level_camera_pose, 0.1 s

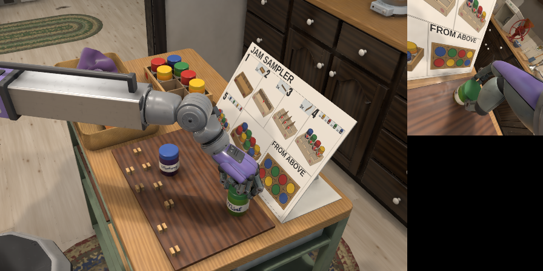R 101 684 650, 0 100 0, 93 0 -37, 45, tips 15 17 122, 24 76 123, 6 76 123, -8 30 74, -17 31 65. Base. Camera 769, 1 63 78, 100 -2 0
R525671412500600500593500463045t500500500i500500500m500500500r500500500l500500500 B500500500

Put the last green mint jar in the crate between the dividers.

R525671412500600500593500463030t502520496i499488499m500487498r500499496l501499496
